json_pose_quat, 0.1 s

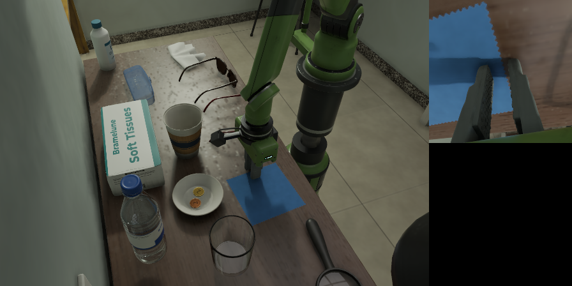R 299 198 -2, 0 1 -100, 8 -100 -1, 19. Camera 533 658 637, -21 -66 -72, -95 32 -2
{"arm": {"position": [0.299, 0.198, -0.002], "rotation": [0.003, -0.999, -0.039, 0.000], "gripper": 0.019}}

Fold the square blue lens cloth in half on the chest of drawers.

{"arm": {"position": [0.299, 0.198, -0.007], "gripper": 0.000}}
